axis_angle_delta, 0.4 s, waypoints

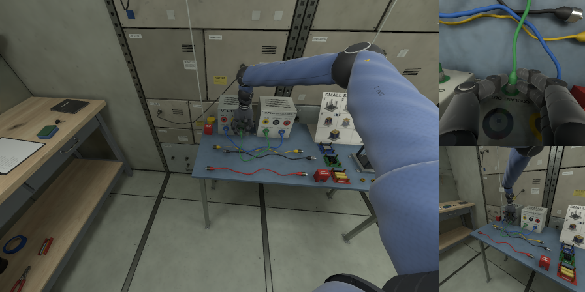R 951 -288 61, 7 -2 -100, 15 99 -1, 16, tips 0 -19 175, 15 18 177, -15 21 178. Base. Camera 137 -22 756, 71 -11 -70, -16 -99 -1

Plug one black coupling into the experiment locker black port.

position: -0.2 0.1 0.8; gripper: 2.9; thumb: 0.0 -0.8 0.1; index: 0.0 0.7 0.1; middle: 0.0 0.5 0.1
base: 0.0 0.0 0.0
